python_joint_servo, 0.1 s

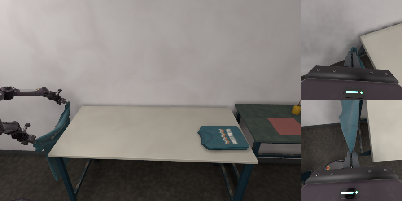R joints 103 -8 -122 101 -30 -12 125, 359 202 96, 16 48 -86, 95 -31 0, 3. L joints 65 71 -87 46 -31 -9 112, 550 770 96, 46 48 -74, 72 -69 0, 3. Torso joints 756. Base. Camera 970 -1162 1123, 21 84 -50, 97 -25 -3
right.servo_j([1.789, -0.148, -2.136, 1.762, -0.518, -0.209, 2.178])
right.gripper.move(0.003)
left.servo_j([1.139, 1.233, -1.516, 0.799, -0.536, -0.153, 1.960])
left.gripper.move(0.003)
torso.move(0.756)
base.move(0.000, 0.000, 0.000)

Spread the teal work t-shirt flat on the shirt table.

right.servo_j([1.803, -0.141, -2.128, 1.772, -0.524, -0.203, 2.186])
right.gripper.move(0.000)
left.servo_j([1.152, 1.243, -1.517, 0.814, -0.547, -0.158, 1.958])
left.gripper.move(0.000)
torso.move(0.734)
